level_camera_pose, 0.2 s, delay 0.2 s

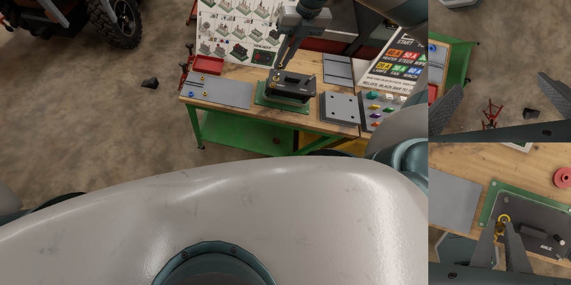R 249 397 466, -1 100 -1, 100 1 -7, 16. L -369 261 489, 0 100 0, -98 0 -18, 128. Head -10 69. Camera 555, 0 93 36, 100 0 0
R562599367499600499600501493016 L408565372500600500402500482128 E500500

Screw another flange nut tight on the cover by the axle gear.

R590600367500600500598500520000
